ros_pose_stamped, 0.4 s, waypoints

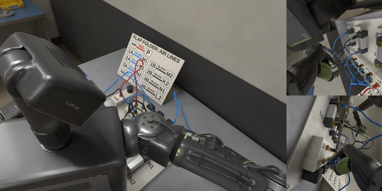R 217 -405 86, 84 -8 -54, 12 99 4, 1, tips 16 35 124, 16 57 125, 7 45 63, -11 43 56, -22 42 51. L 309 -80 217, 18 -92 -34, 98 19 0, 11, tips 15 -28 124, 15 -66 125, 6 -43 74, -10 -40 66, -21 -39 60. Base. Camera -228 -118 826, 68 -19 -71, -22 -97 6
right_pose: {position: {x: 0.2165, y: -0.4050, z: 0.0856}, orientation: {x: 0.063, y: 0.876, z: -0.011, w: 0.479}}
right_gripper: {position: 0.0008}
right_thumb: {thumb_x: 0.0163, thumb_y: 0.0350, thumb_z: 0.1238}
right_index: {index_x: 0.0160, index_y: 0.0567, index_z: 0.1254}
right_middle: {middle_x: 0.0067, middle_y: 0.0449, middle_z: 0.0628}
right_ring: {ring_x: -0.0105, ring_y: 0.0427, ring_z: 0.0562}
right_little: {little_x: -0.0216, little_y: 0.0416, little_z: 0.0509}
left_pose: {position: {x: 0.3095, y: -0.0797, z: 0.2172}, orientation: {x: 0.522, y: 0.629, z: -0.366, w: 0.445}}
left_gripper: {position: 0.0113}
left_thumb: {thumb_x: 0.0152, thumb_y: -0.0282, thumb_z: 0.1243}
left_index: {index_x: 0.0152, index_y: -0.0656, index_z: 0.1251}
left_middle: {middle_x: 0.0065, middle_y: -0.0434, middle_z: 0.0738}
left_ring: {ring_x: -0.0102, ring_y: -0.0399, ring_z: 0.0658}
left_little: {little_x: -0.0211, little_y: -0.0391, little_z: 0.0599}
base: {forward: 0.0000, left: 0.0000, turn_left: 0.000}

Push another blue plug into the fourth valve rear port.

right_pose: {position: {x: 0.2162, y: -0.4059, z: 0.0799}, orientation: {x: 0.063, y: 0.877, z: -0.012, w: 0.477}}
right_gripper: {position: 0.0002}
right_thumb: {thumb_x: 0.0192, thumb_y: 0.0655, thumb_z: 0.1106}
right_index: {index_x: 0.0218, index_y: 0.0270, index_z: 0.1088}
right_middle: {middle_x: 0.0067, middle_y: 0.0450, middle_z: 0.0633}
right_ring: {ring_x: -0.0108, ring_y: 0.0430, ring_z: 0.0561}
right_little: {little_x: -0.0211, little_y: 0.0416, little_z: 0.0508}
left_pose: {position: {x: 0.3093, y: -0.0797, z: 0.2173}, orientation: {x: 0.522, y: 0.630, z: -0.366, w: 0.444}}
left_gripper: {position: 0.0114}
left_thumb: {thumb_x: 0.0152, thumb_y: -0.0283, thumb_z: 0.1243}
left_index: {index_x: 0.0152, index_y: -0.0654, index_z: 0.1251}
left_middle: {middle_x: 0.0064, middle_y: -0.0437, middle_z: 0.0738}
left_ring: {ring_x: -0.0103, ring_y: -0.0398, ring_z: 0.0659}
left_little: {little_x: -0.0212, little_y: -0.0391, little_z: 0.0600}
